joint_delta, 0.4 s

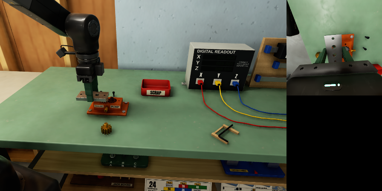R joints 4 19 106 0 55 -111, 411 -89 91, 0 0 -100, 95 30 0, 50. Torso joints 439. Camera -69 -455 415, 82 30 -49, 35 -94 2

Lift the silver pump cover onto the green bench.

R480455569501477519490
